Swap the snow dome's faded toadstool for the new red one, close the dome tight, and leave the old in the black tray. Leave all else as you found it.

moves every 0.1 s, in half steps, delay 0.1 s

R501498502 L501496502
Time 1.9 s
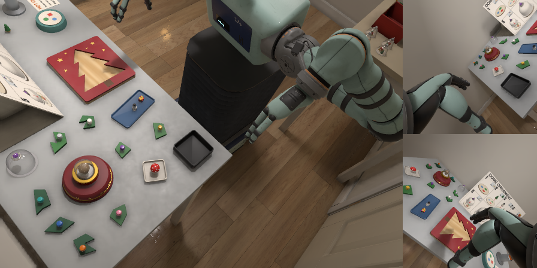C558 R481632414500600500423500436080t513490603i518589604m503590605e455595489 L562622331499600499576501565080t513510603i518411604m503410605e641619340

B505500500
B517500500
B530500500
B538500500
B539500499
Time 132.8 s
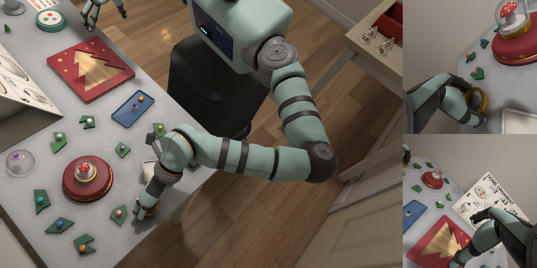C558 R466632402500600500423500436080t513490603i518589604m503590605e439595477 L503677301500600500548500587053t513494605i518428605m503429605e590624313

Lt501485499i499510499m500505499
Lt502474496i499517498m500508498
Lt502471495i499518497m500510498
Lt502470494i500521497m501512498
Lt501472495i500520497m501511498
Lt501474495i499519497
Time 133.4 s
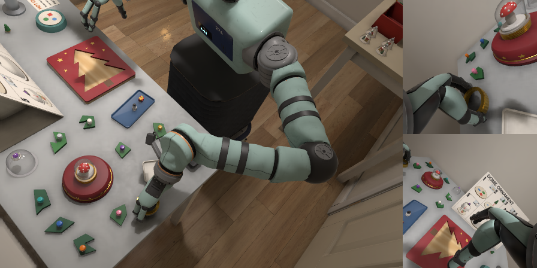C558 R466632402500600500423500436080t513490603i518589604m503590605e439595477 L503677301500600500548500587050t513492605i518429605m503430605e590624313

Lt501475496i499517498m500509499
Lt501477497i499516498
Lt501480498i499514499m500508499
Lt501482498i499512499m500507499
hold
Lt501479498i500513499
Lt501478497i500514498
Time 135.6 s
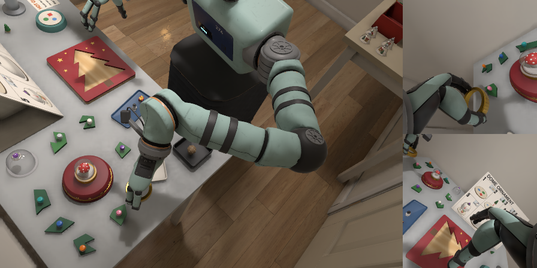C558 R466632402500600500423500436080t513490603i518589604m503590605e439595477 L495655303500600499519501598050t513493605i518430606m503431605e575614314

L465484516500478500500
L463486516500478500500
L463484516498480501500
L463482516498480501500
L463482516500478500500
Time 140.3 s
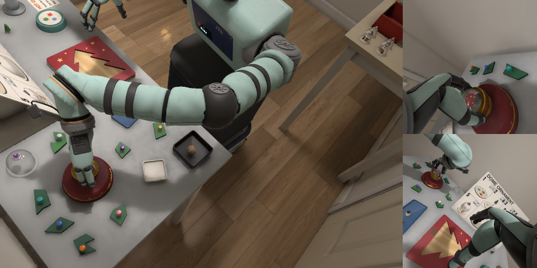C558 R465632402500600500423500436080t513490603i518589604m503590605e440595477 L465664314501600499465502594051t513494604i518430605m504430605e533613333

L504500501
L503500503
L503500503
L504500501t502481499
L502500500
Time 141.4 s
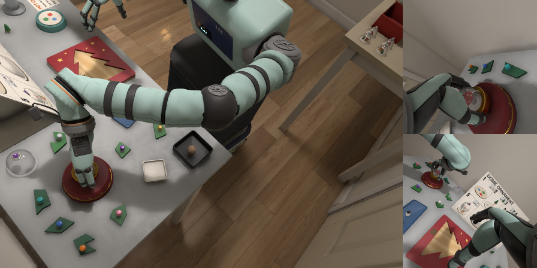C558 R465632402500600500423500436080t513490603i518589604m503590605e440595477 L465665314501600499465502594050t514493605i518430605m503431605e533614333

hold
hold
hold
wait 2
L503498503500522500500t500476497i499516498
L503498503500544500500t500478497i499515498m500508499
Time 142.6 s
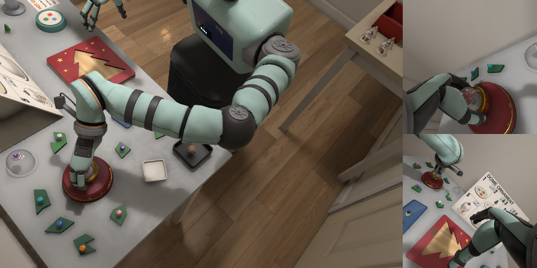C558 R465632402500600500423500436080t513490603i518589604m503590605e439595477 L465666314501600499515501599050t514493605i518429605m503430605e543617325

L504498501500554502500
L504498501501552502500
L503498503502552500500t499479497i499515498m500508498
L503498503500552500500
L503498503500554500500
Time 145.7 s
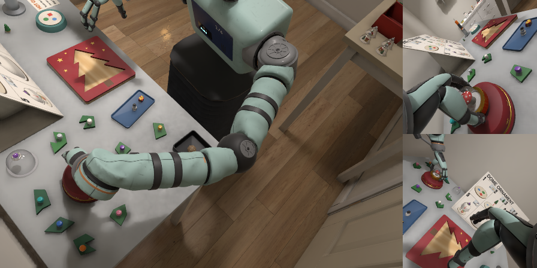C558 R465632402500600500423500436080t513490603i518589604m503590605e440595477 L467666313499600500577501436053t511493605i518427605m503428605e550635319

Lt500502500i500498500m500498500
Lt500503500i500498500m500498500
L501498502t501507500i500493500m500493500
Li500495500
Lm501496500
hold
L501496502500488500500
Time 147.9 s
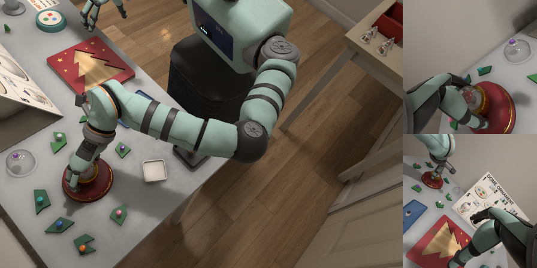C558 R465632402500600500423500436080t513490603i518589604m503590605e440595477 L465666314499600499536501593068t512501605i518420605m504420605e549621321

L503496505500424498500
L501496504500426498500
L501496502498438500500
L501496502498466500500
L503496503
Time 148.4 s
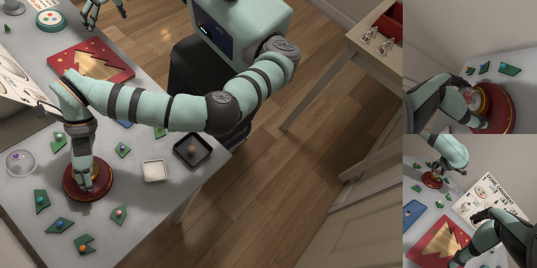C558 R465632402500600500423500436080t513490603i518589604m503590605e440595477 L464666314500600499468501595068t512501605i518420605m504420605e533615332

hold
hold
Lt500496500i500506500m500504500
Lt500490500i500512500m500510500
Lt500498500i500503500m500501500
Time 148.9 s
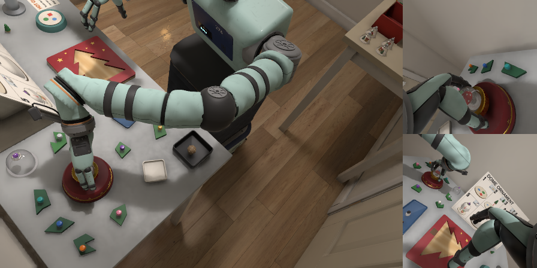C558 R465632402500600500423500436080t513490603i518589604m503590605e440595477 L465666314501600499464501593066t512500605i518422605m504421605e532615333

Lt501490500i499506500m500503500
Lt501481499i499512500m500505500
Lt502472496i499519499m500509499
hold
Lt502472494i500522497m500510498
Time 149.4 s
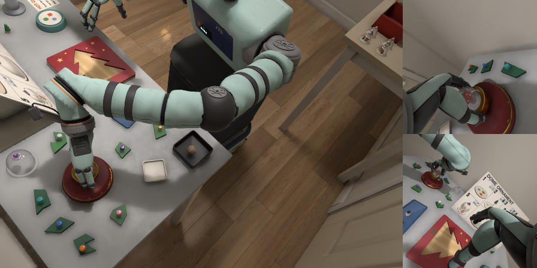C558 R465632402500600500423500436080t513490603i518589604m503590605e439595477 L464666314501600499464501593051t513491605i517428606m504428605e532615333

hold
Lt501472494
hold
L504496501500510500500t501475495i499519497m500508499
L504498501500534500500t501477496i499517498m500507499
L502498499502554500500t501479497i498515498m500506499
L504498499502560500500t501482498i499514499m501505500
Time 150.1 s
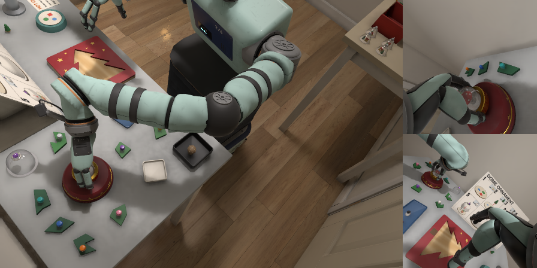C558 R465632402500600500423500436080t513490603i518589604m503590605e439595477 L465666314501600499481502598051t513492605i519429605m503429605e535616331

L504498501500562500500t501483498i499512499m501504499
L502498500500562500500t500484498
L502498500502562500500t500483498i499513499
L504498501502562500500t500480498i499514499m500505500e543520475
L504498501500560500500t500477497i499516498m500506499
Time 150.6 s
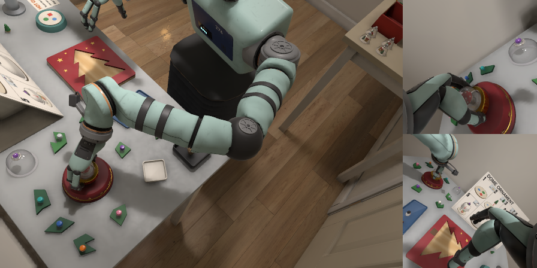C558 R465632402500600500423500436080t513490603i518589604m503590605e439595477 L465666314500600499540501592051t513493604i518428605m503429605e548621321

L501498502502560500500t500476496i499517498
L502498500502562500500t500476496i500518498m501507499
L502496500502562500500
L502496500502562500500
L502498500502562500500t500478496i499517498
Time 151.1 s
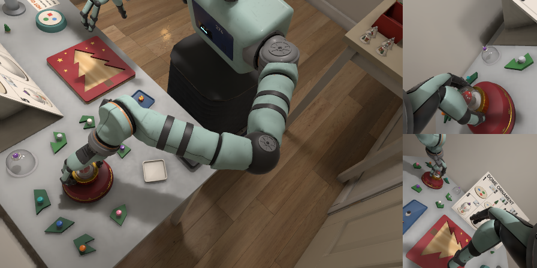C558 R465632402500600500423500436080t513490603i518589604m503590605e439595477 L466666314500600499584501554051t513492605i519428605m504429605e559626316

L501498502500560500500
L501496502500560500500t500480497i498515498m500506499
L502496500502562500500t501481498
L502496500502562500500t501482498i499513499m501505500
L504498501500560500500t500483498
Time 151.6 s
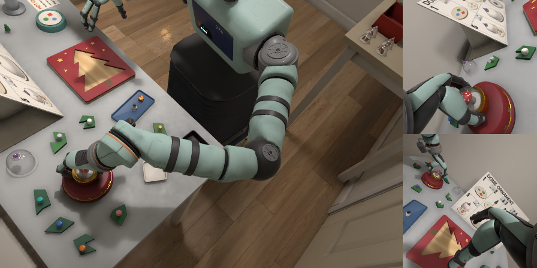C558 R465632402500600500423500436080t513490603i518589604m503590605e440595477 L466666314499600500600501497051t513492604i518428605m503429605e562632315

L503496503500560500500
L501498502500562500500
L501498502500562500500t501482498i499514499
L503498503500552500500t501481498i499515499
L501496502498528500500m500506499
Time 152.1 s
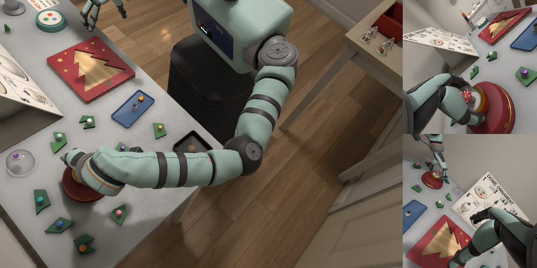C558 R465632402500600500423500436080t513490603i518589604m503590605e440595477 L466666313498600501582502443051t512492604i518428605m504428606e553636318

hold
Lt501478497i498516498m501506499
Lt501477497m501507499
Lt501486499i499510499m501504499
Lt500498500i500502500m500501500
Lt500501500i501499500m500499500
Lt500501500i500499500m500498500
Lt500502500i500498500m500498500
Lt500502500i500498500m500497500
Lt500507500i500493500m500493500
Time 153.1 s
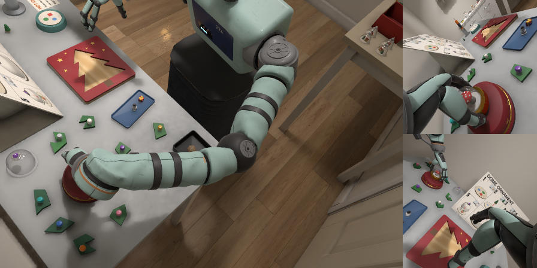C558 R465632402500600500423500436080t513490603i518589604m503590605e440595477 L466666313499600500577501437056t512495605i518426605m503426605e550636320

L503498503i500494500m500494500
Li499497500
Lt501501500m500499500
L502496500500488500500
L502496500500458498500
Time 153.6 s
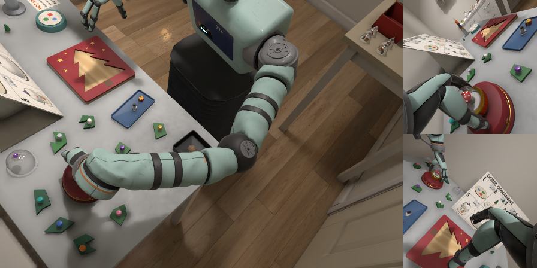C558 R465632402500600500423500436080t513490603i518589604m503590605e440595477 L466666314499600500578501438068t513501605i518420605m503420605e550636320

L502496500500434500500
L501496502500426502500
L503496503500426500500
L501496502502426500500e520472493
L501496502501426502500
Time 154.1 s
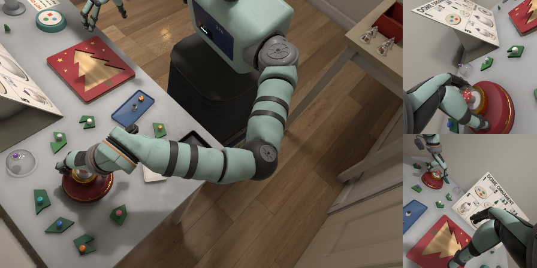C558 R466632402500600500423500436080t513490603i518589604m503590605e440595477 L467666314500600500600500497068t513501605i518420605m503420605e560633315

L501496502500424500500
L501496502500424500500
L501496502500426500500
L501496502500426500500
L501496502500424500500
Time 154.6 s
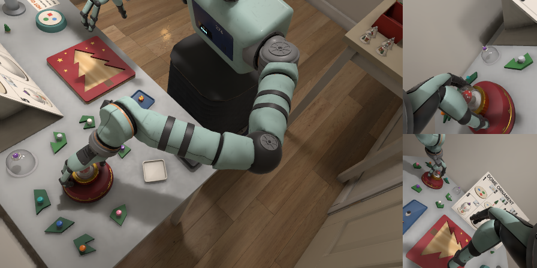C558 R466632402500600500423500436080t513490603i518589604m503590605e439595477 L466666314499600500577501564068t513501605i518420605m503420605e559625316

L501496502498424500500
L501496504498424500500
L501496504500424498500
L501496502500426498500
L501496502500426498500
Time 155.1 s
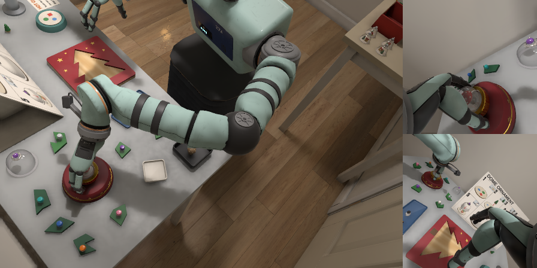C558 R465632402500600500423500436080t513490603i518589604m503590605e440595477 L465666314500600499508501600068t513501605i518420605m503420605e542618325

L501496502500424498500
L501496502498436500500
L501494504498468500500
L503496503
L504496501500498500500
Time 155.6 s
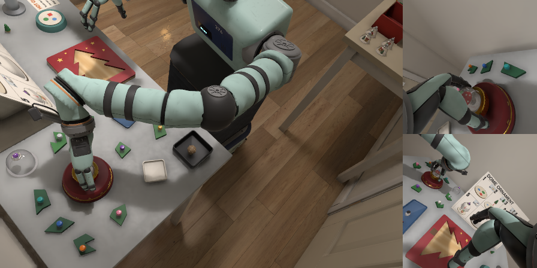C558 R465632402500600500423500436080t513490603i518589604m503590605e440595477 L464666314501600499465502594068t513501605i518420605m503420605e532614333

hold
hold
Lt500496500i500504500m500504500
Lt500490500i500510500m500510500
Lt500498500i500501500m500501500
Lt500489500i500506500m500503500
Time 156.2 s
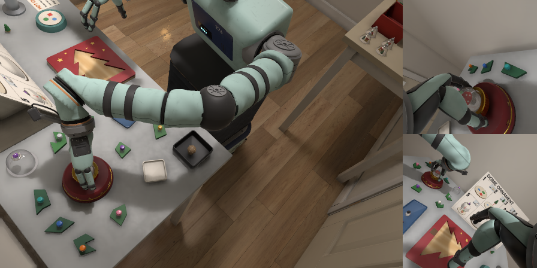C558 R465632402500600500423500436080t513490603i518589604m503590605e439595477 L464666314501600499464502593056t513496605i518427605m503426605e532614333

Lt501479498i500513499m500506499
Lt502470495i500520498m500511498
Lt501472495
Lt501470494i499520497m500510499
hold
Lt501471494
Lt501472494i499518497
Lt501473495i499517498m501508499
Lt501476496i499515498m501507499
L504498501500510500500t500480497i500513499m501506499
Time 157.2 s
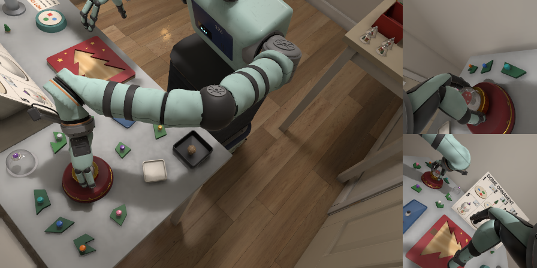C558 R465632402500600500423500436080t513490603i518589604m503590605e439595477 L464666314501600499464501593050t513492605i518429605m503429605e532614333

L504498501500534500500t500481497i500512499m500505499
L504498501502554500500t500482498i500511499
L504500501502562500500
L504498501500562500500t500481498i499512499
L504498501500562500500t500479497i499513499m501506499
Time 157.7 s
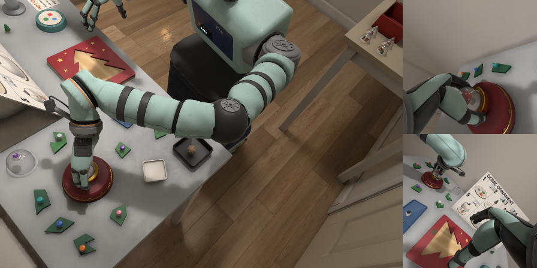C558 R465632402500600500423500436080t513490603i518589604m503590605e439595477 L465666314500600499499501600051t514493605i518429605m503429605e540617326

L504498501500562500500t499477496i499515498m501507499
L504498501502562500500t499476496
L504498501502562500500t499477496
L504498501501562502500t499478497i500515499
L504498499502562500500t499480497m500507499
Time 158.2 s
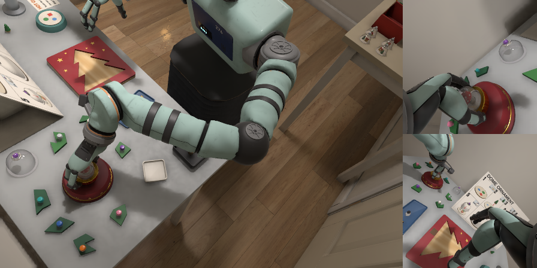C558 R465632402500600500423500436080t513490603i518589604m503590605e439595477 L465666315500600499555501583051t514492604i518428605m504428605e553623319

L502498500500562500500i499514499e529516489
L502498500500562500500t499481498
L504498501502562500500t499482498i499513499m500506499
L504498501502560500500
L504498501502560500500
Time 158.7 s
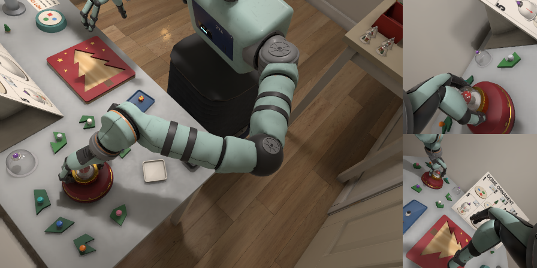C558 R465632402500600500423500436080t513490603i518589604m503590605e439595477 L466666315499600499593501538051t513492605i518428605m503428605e561627315

L504498501502562500500t500481497i500514499
L504498501500562500500t500480497m501507499
L502498500500562500500i499515498m501508499
L501498502500562500500t500479497i499516498
L501498502500562500500
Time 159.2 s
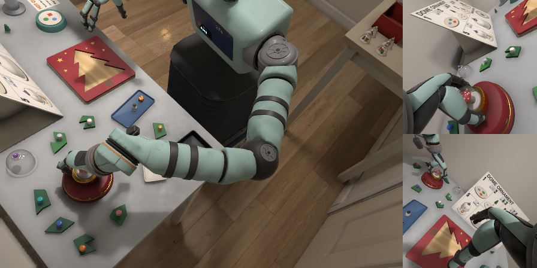C558 R465632402500600500423500436080t513490603i518589604m503590605e440595477 L467666314499600500598501480051t513492604i518428605m504428605e560633316

L501498502500562500500
L501498502500552500500
L501498502500526500500t500480497i499514499m500507499
L503498503500506498500
Lt501481497
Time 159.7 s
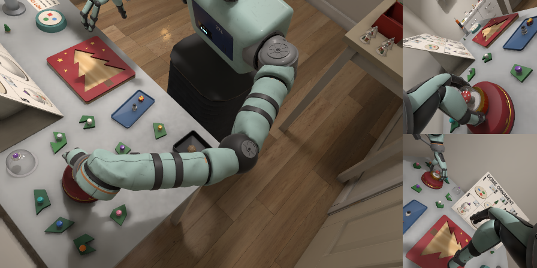C558 R465632402500600500423500436080t513490603i518589604m503590605e440595477 L467666313498600501578502437051t513492604i518428605m504428605e550635319

L501498502500500500500
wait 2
Lt501488500i500508500m500504500
Lt500498500i500501500m500501500
Lt500501500i500499500m500499500
Lt500501500i500498500m500498500
Lt500501500i500498500m500498500
L504496501t500502500i500498500m500497500
Lt500507500i500494500m500493500
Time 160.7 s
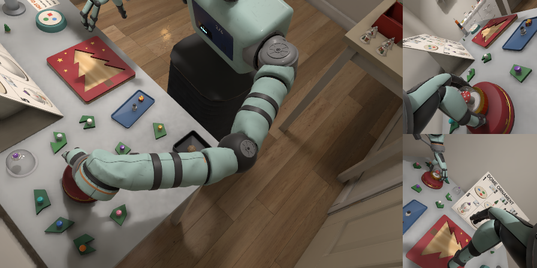C558 R465632402500600500423500436080t513490603i518589604m503590605e439595477 L467667314499600501577501437056t512495604i518426605m503426605e550635320

Lm500494500
Lm500497500
Lt501501500
L501496502500488500500
L501496502500458500500
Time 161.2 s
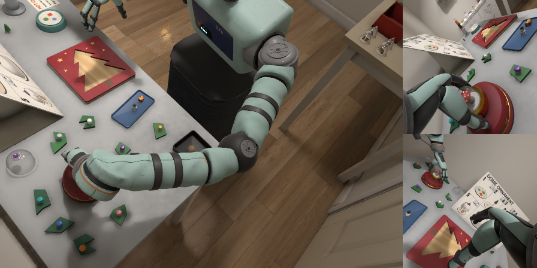C558 R465632402500600500423500436080t513490603i518589604m503590605e440595477 L467666314499600501578501438068t512502604i518421605m503420605e550635319

L501498502500434500500
L501496502500426500500
L501496502500426500500
L501498502500426502500
L501498502500426502500
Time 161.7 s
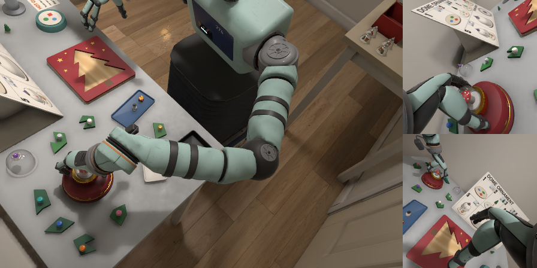C558 R466632402500600500423500436080t513490603i518589604m503590605e440595477 L466667314499600500600501497068t513501604i518421605m503420605e561632315

L501496502500426500500
L501494502500424500500
L500494502500424500500
L500496502500426500500
L501498502500426500500e452474519
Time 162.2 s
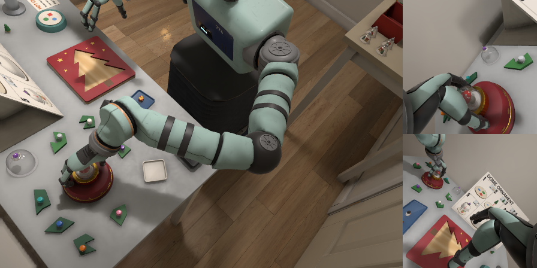C558 R465632402500600500423500436080t513490603i518589604m503590605e440595477 L466666315499600499572501569068t513501604i518421605m503420605e557624317

L501498502500424500500
L501496502500424500500
L501494502500424498500
L501496502500424498500
L501496502499424498500
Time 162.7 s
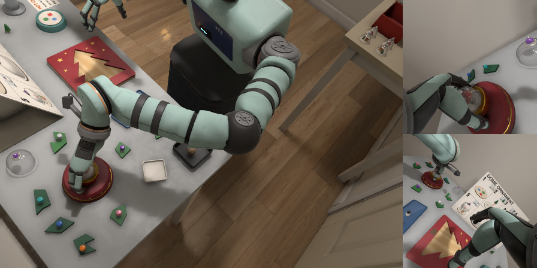C558 R465632402500600500423500436080t513490603i518589604m503590605e440595477 L465667314499600499508501600068t513501604i518421605m503420605e542617325

L501496502499424498500
L503496505500436498500
L503496505500466500500
hold
L504496501
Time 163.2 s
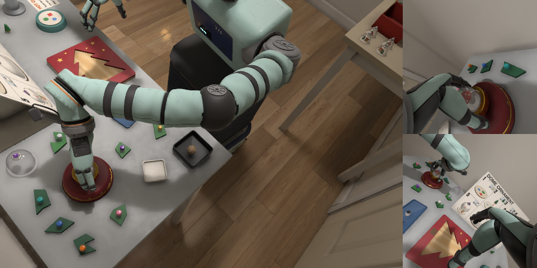C558 R465632402500600500423500436080t513490603i518589604m503590605e439595477 L464666314500600499464501593068t513501604i518421605m503420605e532614333

hold
Lt500495500i500505500m500505500
Lt500489500i500511500m500510500
Lt500494500i500504500m500502500
Lt500499500i500501500m500501500
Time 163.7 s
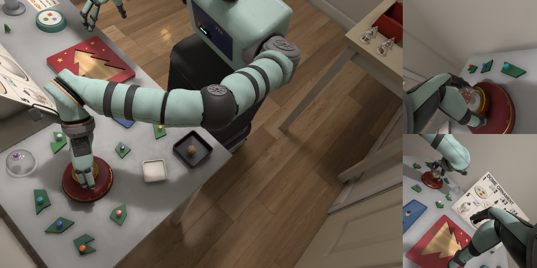C558 R465632402500600500423500436080t513490603i518589604m503590605e439595477 L464666314500600499464501593055t513495604i518427605m503427605e532614333

Lm500505500
Lt500490500i500507500m501505500
Lt501478498i500514499m501507499
Lt502470495i500520498m500509499
hold
Lt502470494i499520497m500511498
Lt502472494i499519497m501510498
Lt502473495i499518497
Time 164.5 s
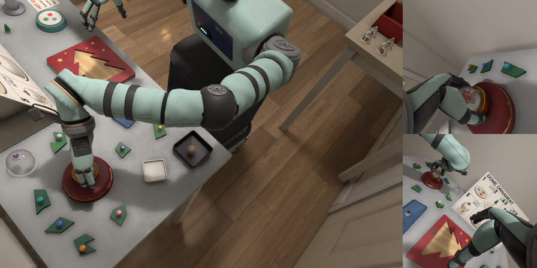C558 R465632402500600500423500436080t513490603i518589604m503590605e439595477 L464666314501600499464501593050t513492605i518429605m503430605e532614333

Lt502476496i499516498m500508499
L502496500500510500500t502480497i499514499m500507499
L502496500500536500500t502482498i499512499m500506499
L504498501500556500500t501483498i500511499
L504498501500562500500t501484498m501505499
L504498501500562500500
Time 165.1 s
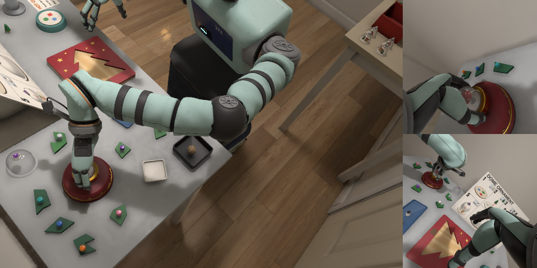C558 R465632402500600500423500436080t513490603i518589604m503590605e439595477 L465666314501600498500502600051t514493604i518429605m503430605e540616326

L501498502502562500500t500483498i500512499m501506499
L501498502502564500500t500481498i500514499
L501498502500564500500t500480498m500507499
L501498502500562500500
L501496502502562500500
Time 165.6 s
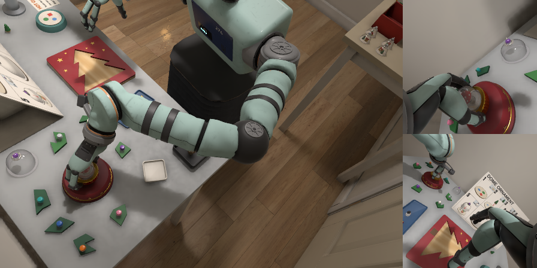C558 R466632402500600500423500436080t513490603i518589604m503590605e439595477 L465666315500600498552501585051t513492604i518429605m503429605e551621319

L503496503502564500500t501479497i499515498m501508499
L503498503500564500500t501478497
L501498502500562500500t501478497i499516499
L503496503502556500500
L503496503500552500500e509514498
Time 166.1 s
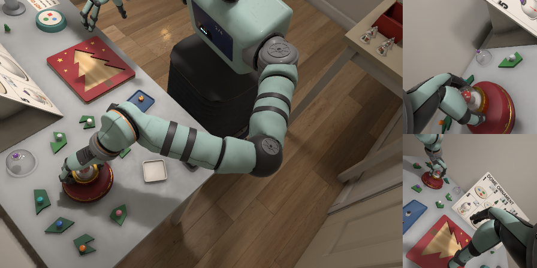C558 R466632402500600500423500436080t513490603i518589604m503590605e439595477 L466666314499600499593501536050t513492605i517428605m503429605e562628315

L501498502500550500500
L501498502500546500500t502477496i500517497m500509498
L503498503500542500500t502476496
L503498503500540500500i500517498
L501496502500538500500t502478497
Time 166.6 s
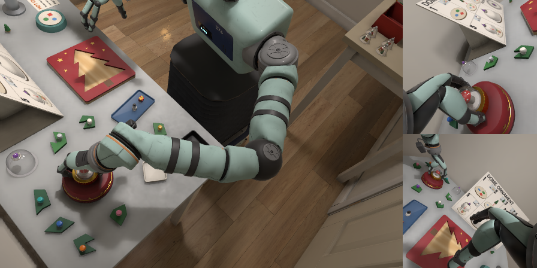C558 R465632402500600500423500436080t513490603i518589604m503590605e439595477 L466667314499600500600501497050t513492605i518428605m503429605e562631315

L501496502500536500500t501480497i500515499m501508499
L503496503500534500500t501481497m501507499
L503498503500532500500i499514499
L503498503500532500500t501482498
L504496501498532500500
